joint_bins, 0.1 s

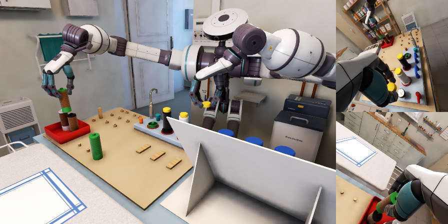R joints -18 114 65 85 82 -69 36, 831 -556 226, 0 0 -100, 95 -30 0, 28, tips 22 32 153, 30 80 154, 6 82 155. L joints 132 42 -75 100 110 -73 -18, 717 43 214, 0 0 -100, -20 98 0, 23, tips 21 -37 153, 30 -80 154, 5 -81 154. Torso joints 280. Base. Camera 1444 192 479, -85 -36 -38, -38 92 -2

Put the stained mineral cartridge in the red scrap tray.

125 127 132 124 128 128 122 29 128 128 128 128 128 128 128 128 128 128 128 128 128 128 128 128 17 128 128 128 128 128 128 128 128 128 128 128 128 128
